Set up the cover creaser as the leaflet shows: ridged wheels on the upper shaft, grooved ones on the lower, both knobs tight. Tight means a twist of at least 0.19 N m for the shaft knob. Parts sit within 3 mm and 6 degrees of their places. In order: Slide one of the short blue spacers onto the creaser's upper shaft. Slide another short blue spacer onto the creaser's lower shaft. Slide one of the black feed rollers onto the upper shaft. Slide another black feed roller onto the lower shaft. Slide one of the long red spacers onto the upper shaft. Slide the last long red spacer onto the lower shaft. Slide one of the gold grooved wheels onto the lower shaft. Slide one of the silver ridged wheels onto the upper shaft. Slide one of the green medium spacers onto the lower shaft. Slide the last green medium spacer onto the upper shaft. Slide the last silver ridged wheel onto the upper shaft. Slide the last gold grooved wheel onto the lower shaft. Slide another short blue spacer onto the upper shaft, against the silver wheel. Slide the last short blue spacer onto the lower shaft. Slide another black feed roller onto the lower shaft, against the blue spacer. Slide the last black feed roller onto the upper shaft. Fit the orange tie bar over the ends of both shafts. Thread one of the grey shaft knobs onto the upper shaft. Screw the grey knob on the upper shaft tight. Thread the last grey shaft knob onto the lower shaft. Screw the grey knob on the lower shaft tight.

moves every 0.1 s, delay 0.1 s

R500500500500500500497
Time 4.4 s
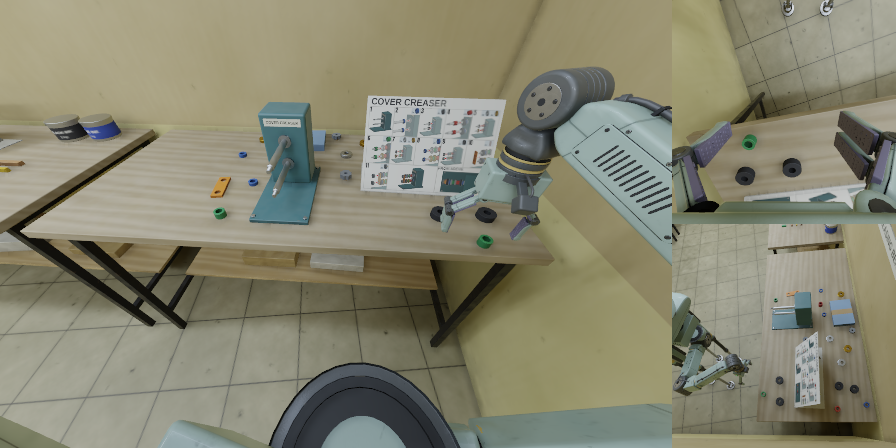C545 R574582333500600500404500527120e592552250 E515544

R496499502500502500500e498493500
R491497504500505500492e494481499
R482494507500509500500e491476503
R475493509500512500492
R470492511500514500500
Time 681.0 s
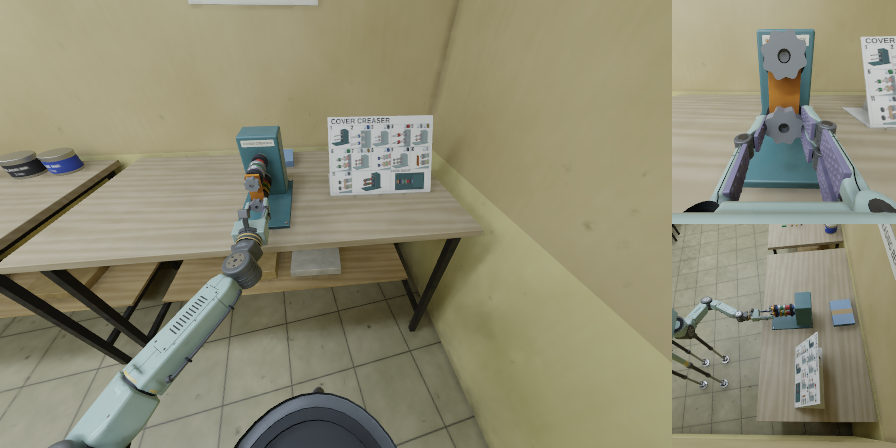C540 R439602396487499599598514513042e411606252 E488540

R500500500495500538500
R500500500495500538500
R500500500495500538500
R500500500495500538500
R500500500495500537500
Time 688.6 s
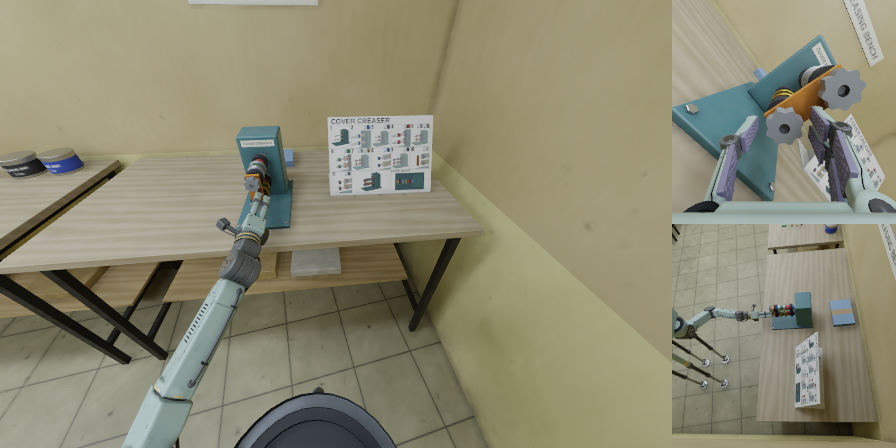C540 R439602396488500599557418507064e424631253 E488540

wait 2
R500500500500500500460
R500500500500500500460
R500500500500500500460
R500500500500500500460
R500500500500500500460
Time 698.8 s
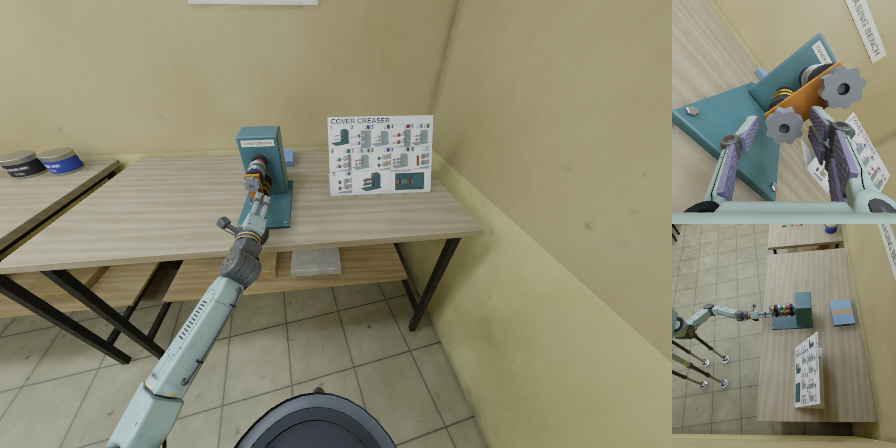C540 R439602396488501599557418508064e421626252 E488540

R500500500500500500500
hold
hold
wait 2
R500500500500500500460
R500500500500500500460
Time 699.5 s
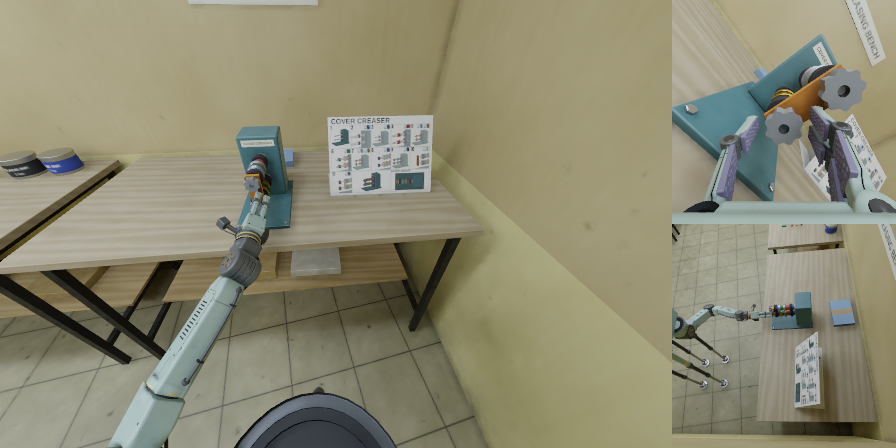C540 R439602396488501599557418508063e421626252 E488540

R500500500500500500460
R500500500500500500460
R500500500500500500460
R500500500500500500490
R500500500500500500490
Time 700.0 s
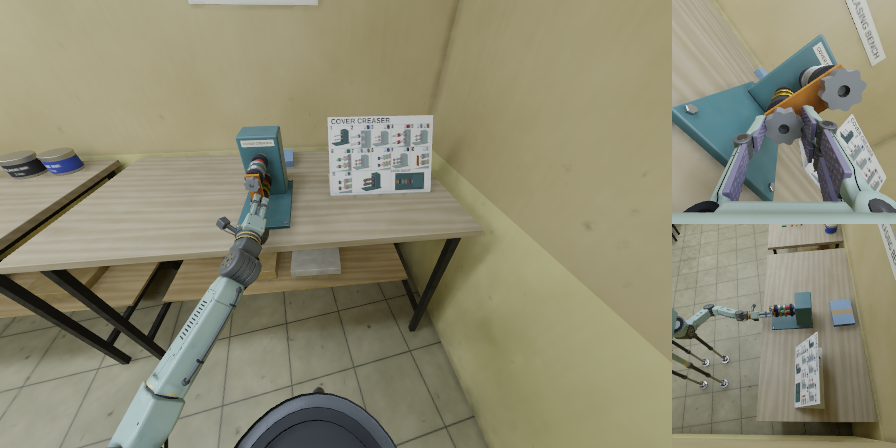C540 R439602396488501599557418508043e421626252 E488540

R500500500500500500490
hold
hold
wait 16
R500500500499500509500
R500500500497500525500
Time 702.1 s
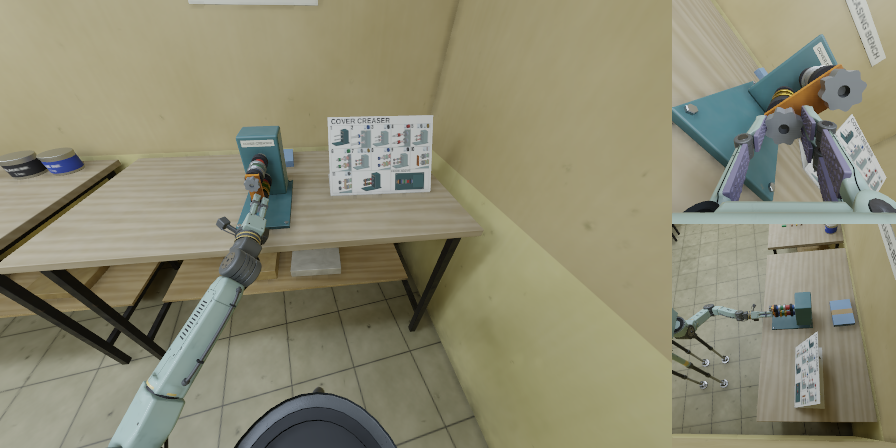C540 R439602396488501599560421508042e420625252 E488540

R500500500496500537500
R500500500495500542500
R500500500495500541500
R501500500495500541500
R501500500495500540500
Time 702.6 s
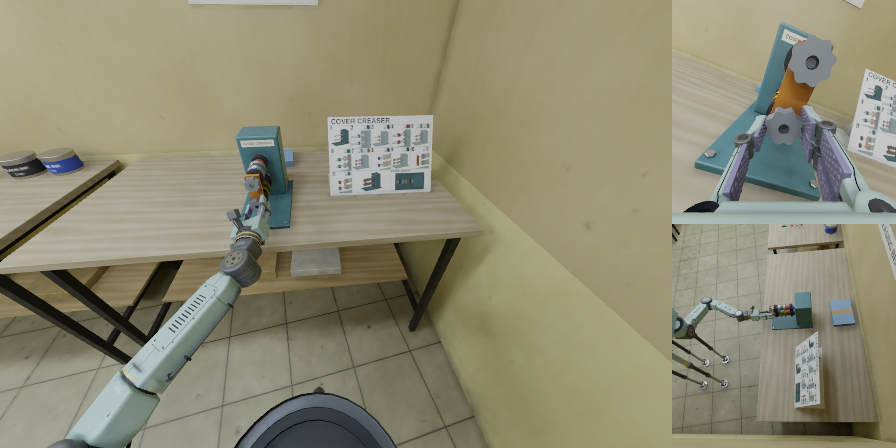C540 R439602396488500599597479512042e412607252 E488540

R500500500495500538500
R500500500495500538500
R500500500495500538500
R500500500495500536500
R500500500495500536500
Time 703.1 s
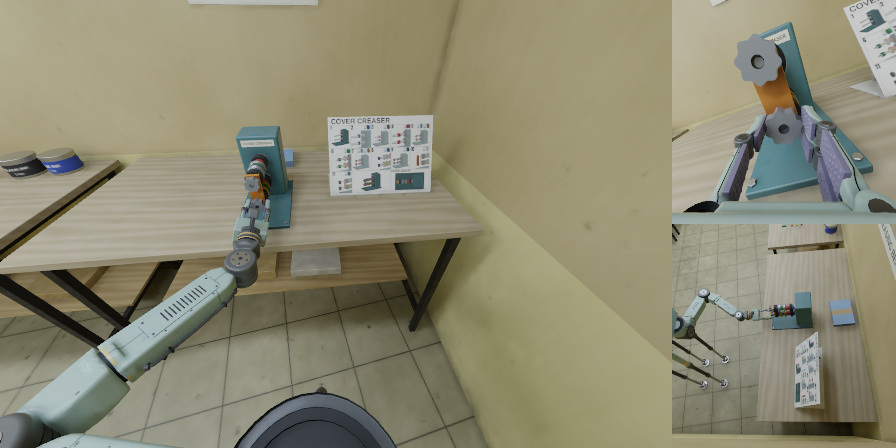C540 R439602396488499599585551511042e408588255 E488540

R500500500495500537500
R500500500495500536500
R500500500495500537500
R500500500495500536500
R500500499495500537500
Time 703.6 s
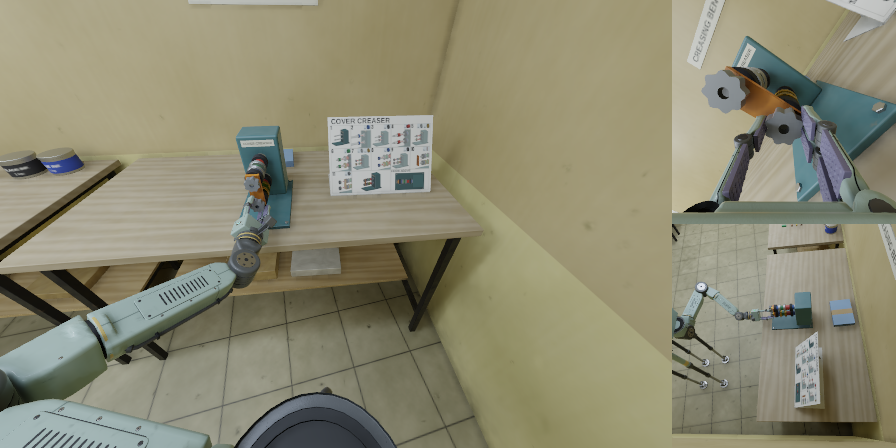C540 R439602396488499599542591506042e409567261 E488540

R500500499495500538500
R500500499495500539500
R500500500495500540500
R500500500495500541500
R500500500494500542500
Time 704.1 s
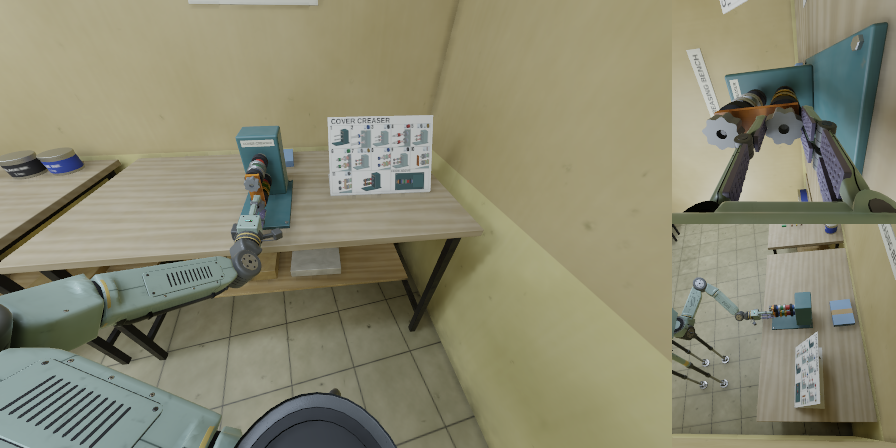C540 R439602397489499599473596498042e415548270 E488540

R500500500495500536500
R500500500497500521500
hold
hold
R500500500500499500522e503495503
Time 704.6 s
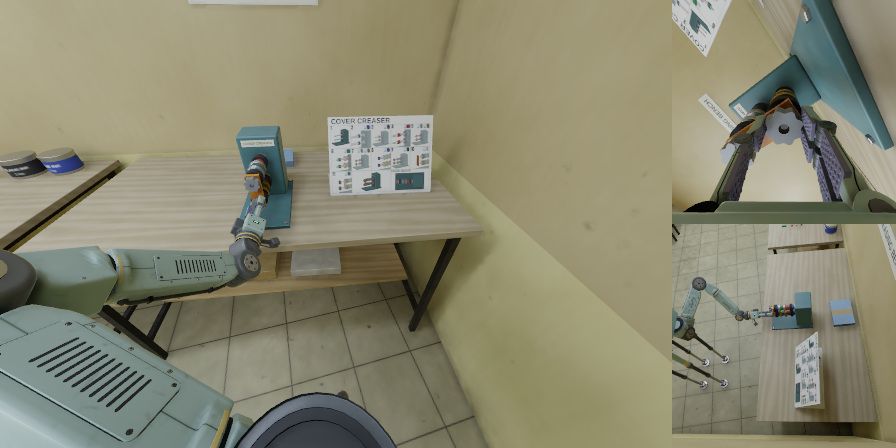C540 R439602397490499599442582495042e420540275 E488540

hold
hold
hold
hold
hold
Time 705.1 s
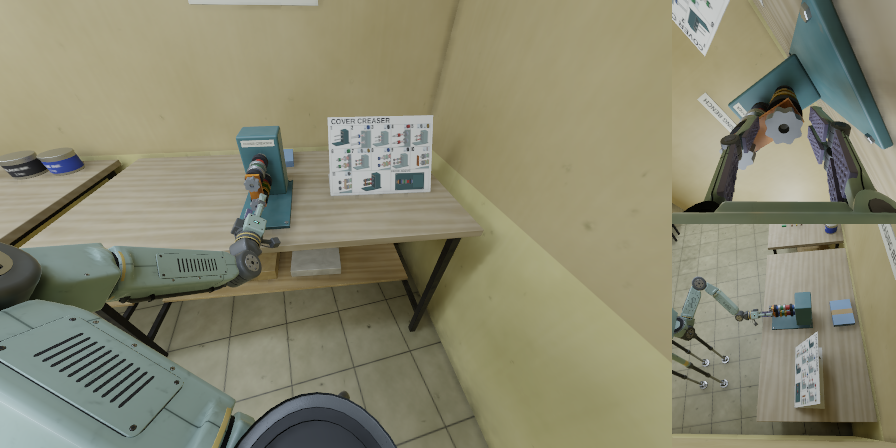C540 R439602397489499599442582494064e421540276 E488540

hold
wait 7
R500500500500500500460
R500500500500500500460
R500500500500500500460
R500500500500500500460
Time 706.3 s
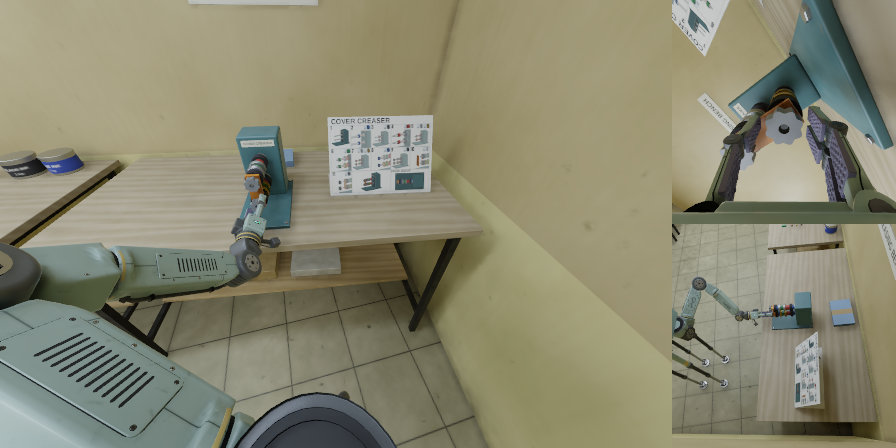C540 R439602397489499599442582494047e421539276 E488540

R500500500500500500460
R500500500500500500490
R500500500500500500490
R500500500500500500490
hold
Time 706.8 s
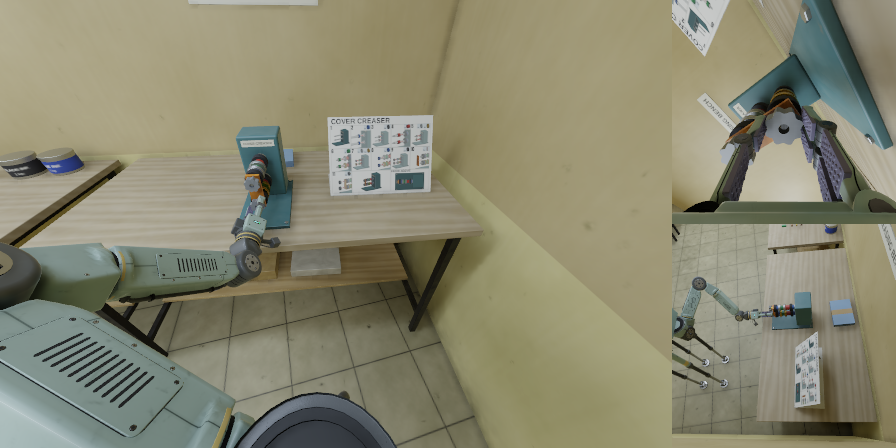C540 R439602397489499599443582494042e421540276 E488540

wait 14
R500500500500500500522
hold
hold
hold
hold
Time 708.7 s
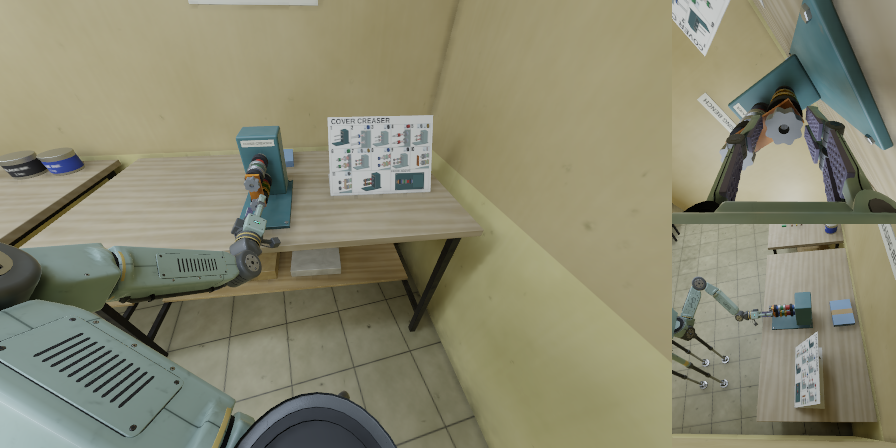C540 R439602397489499599443582494063e421540276 E488540

hold
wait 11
R500500500500500496500
R500499500502500485500
R500499500503500474500
R499500500503500468500
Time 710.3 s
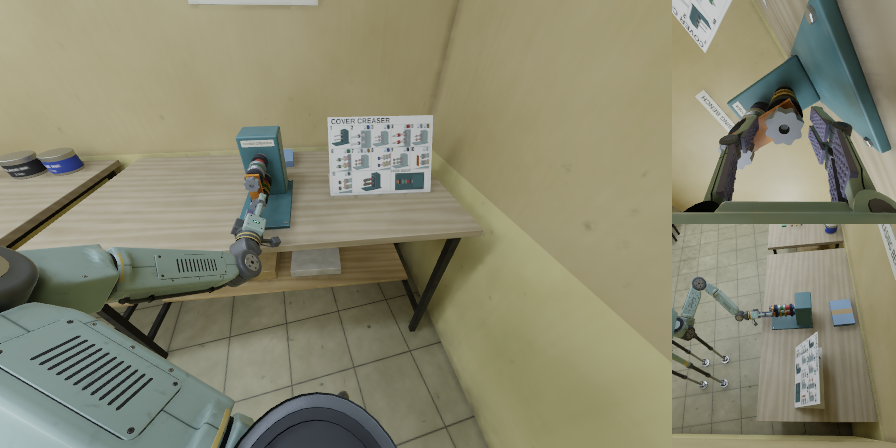C540 R439602397489499599459591496064e418543273 E488540

R500501500503500467500
R500501500504500468500
R500500500504500468500
R500500500504500468500
R500500499504501468500
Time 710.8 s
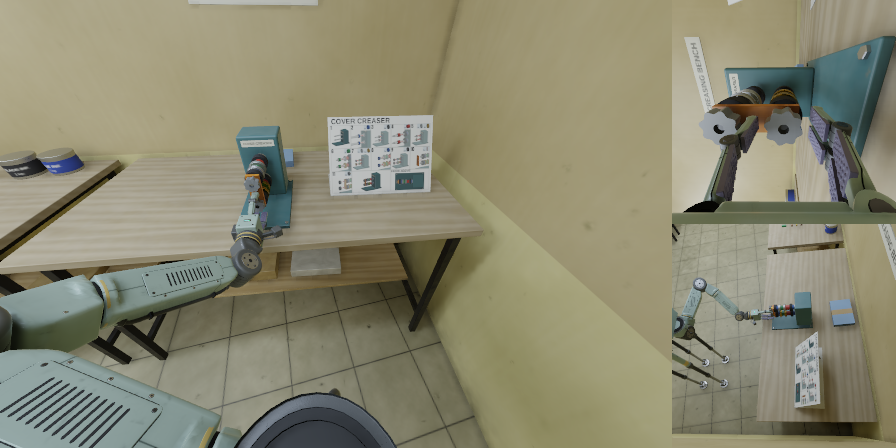C540 R439602397488500599516599502064e412557266 E488540

R500501499504501468500
R500500500504500468500
R501499501504500468500
R500500500504500468500
R499500500503500468500
